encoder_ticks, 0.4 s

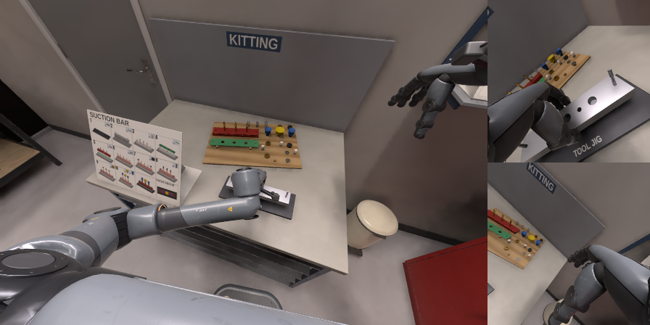R joints 53 105 -32 130 88 -70 50, 522 -295 1265, 0 0 -100, 100 0 0, 96, tips 17 -13 122, 29 106 123, 6 107 125, -18 107 121. L joints 26 35 -62 114 6 -76 67, 491 21 903, -1 -1 -100, -99 14 1, 43, tips 17 -19 123, 26 -78 125, 6 -79 124, -14 -43 56. Torso joints 750. Base. Head 10 50. Camera 127 13 1500, 63 11 -77, 17 -98 0
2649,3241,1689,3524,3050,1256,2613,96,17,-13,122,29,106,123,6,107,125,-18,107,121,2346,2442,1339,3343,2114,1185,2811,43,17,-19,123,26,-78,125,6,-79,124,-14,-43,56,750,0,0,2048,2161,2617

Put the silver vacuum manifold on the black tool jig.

2649,3245,1689,3527,3051,1258,2614,96,17,-13,122,29,106,124,6,107,125,-18,107,121,2341,2438,1334,3334,2109,1194,2812,29,22,-60,108,24,-56,119,6,-57,117,-13,-43,56,750,0,0,2048,2161,2617
